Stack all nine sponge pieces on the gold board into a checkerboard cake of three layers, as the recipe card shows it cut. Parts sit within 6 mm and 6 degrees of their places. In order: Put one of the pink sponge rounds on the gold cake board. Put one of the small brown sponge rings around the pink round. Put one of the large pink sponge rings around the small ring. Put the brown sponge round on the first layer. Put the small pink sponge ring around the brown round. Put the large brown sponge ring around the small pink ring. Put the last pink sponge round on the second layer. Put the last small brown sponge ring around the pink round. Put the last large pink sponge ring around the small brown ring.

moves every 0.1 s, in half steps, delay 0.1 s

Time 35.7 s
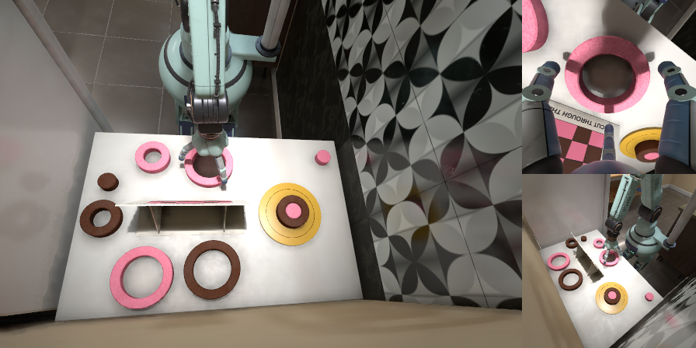C565 R491684341500600500600500505142t500418646i571541646m429541646e486543378

Rt500478486i519511487m481511487
Rt500478484i520512485m480511485
Rt500486488i514508488m486508488
Rt500494494m493504493
Rt500499498
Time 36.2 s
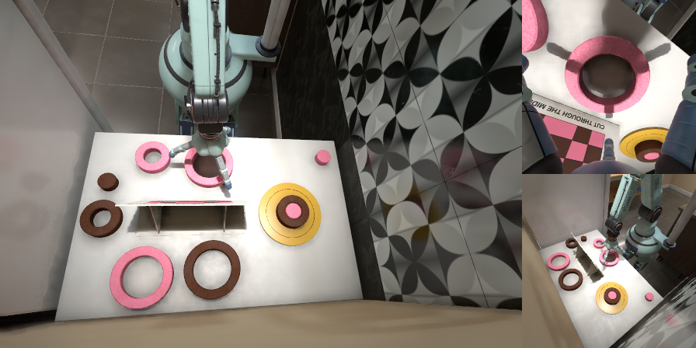C565 R491684341500600500600500505142t500391628i594554630m406554630e486543378

hold
Ri499500500m501500500
R500502500t500503502i496498504m503498504
R500504500t500505503i496497503m504497503
R498506500t500505504i496497503m504497503
R498510500t500501501m502499501
R498514500t500503503i496498502m502499501
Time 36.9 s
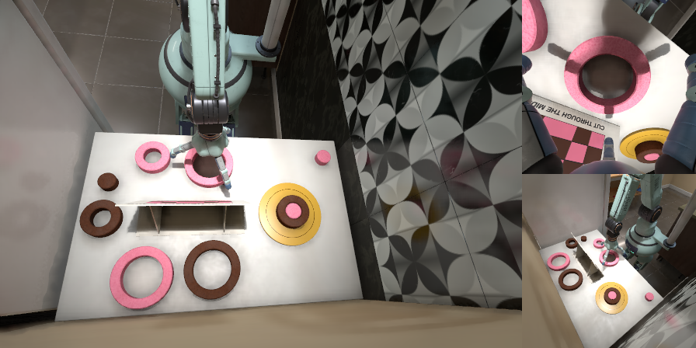C565 R490684341500600500600500505142t500396630i591552632m409552633e486543378

R498518500t500501501i498499502
R498522502t500504503i495497504m506497504
R500522502t500504504i496498503m504498502
R500520500i497499501m503498502
R500518498t500504504i497498503m504498503
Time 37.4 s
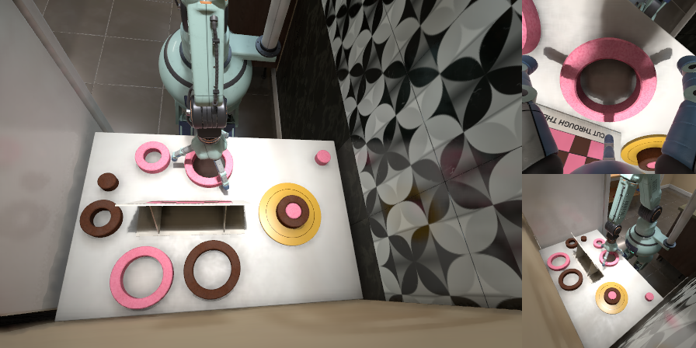C565 R490689341500600500600500505142t500399633i586550636m413550635e486546373

R500516500t500502500i497498502m502499501
R500510500t500505502i492495505m507496504
R500508500t500503502i497499502m502499501
R500506500t500505504i495497503m505497503
Rt500507504i492496504m508496504
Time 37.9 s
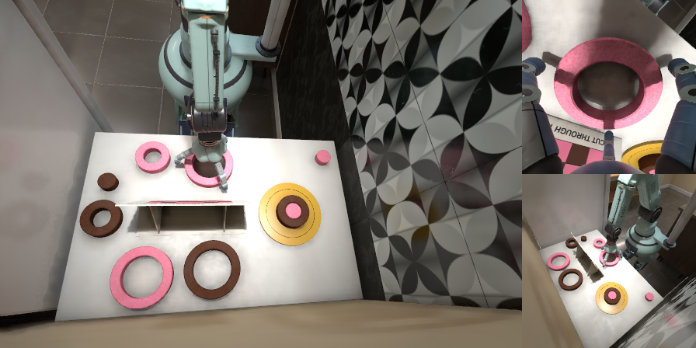C565 R490693341500600500600500505142t500405637i580546640m419546639e486548369

Rt500499499i503502498m498501499
Rt500496498m495503498
hold
hold
R500504500
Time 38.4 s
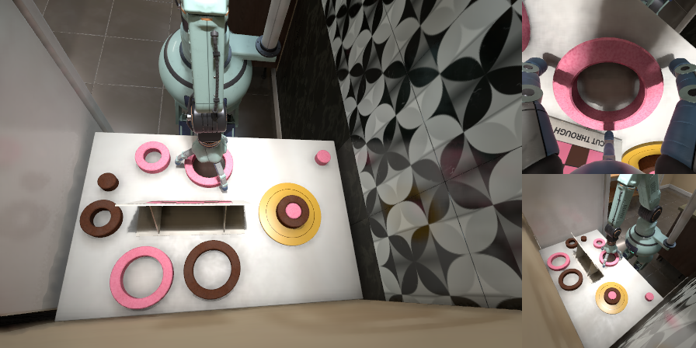C565 R490694341500600500600500505142t500406639i580547640m419547639e486549369

R500508502t500507505i496498503m505497504
hold
Rt500506504i496498503m505497504
Rt500504502i496498503m505497503
Rt500503502i497498503m505497504
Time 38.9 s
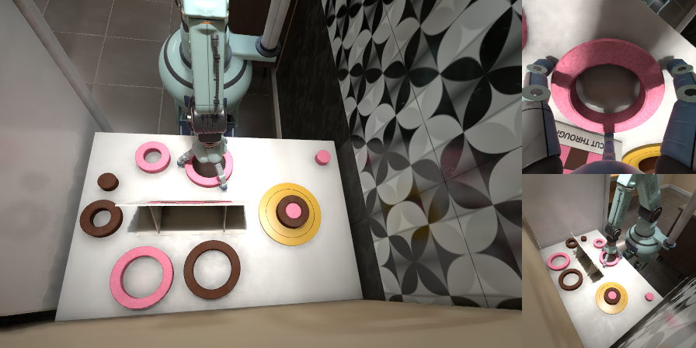C565 R490695341500600500600500505142t500411643i578545642m422545642e486549368

Rt500503502i496497503m505497503
Rt500503501i495497503m505497502
Rt500504501i494497502m506496501
Rt500503501i495497502m499500500
Rt500498499
